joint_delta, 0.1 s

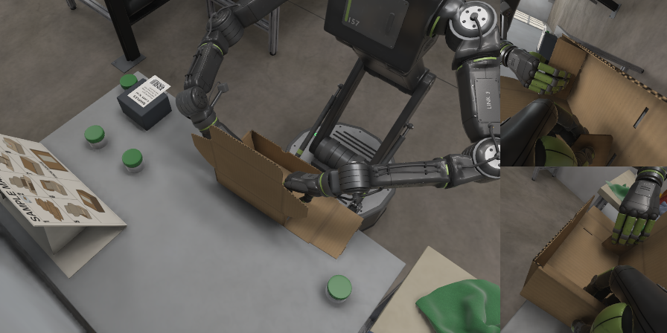R joints 57 28 -56 68 91 -78 -67, 527 -121 816, -1 1 -100, -7 100 1, 16, tips 15 39 123, 21 70 125, 4 71 125, -12 70 121, -28 71 109. L joints 61 42 -74 92 87 -44 -64, 536 103 829, 43 -5 -90, 8 100 -2, 0, tips 18 -46 121, 21 -58 126, 4 -54 123, -12 -49 121, -27 -53 109. Torso joints 393. Base. Camera 959 356 1801, -38 -36 -85, -66 75 -2

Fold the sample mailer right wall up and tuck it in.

R501499499502499499506485t506533481i499482495m500493498r500495499l500500500 L500499499499500499499500t499472483i498523489m500507496r500501500l500500500 B500500500
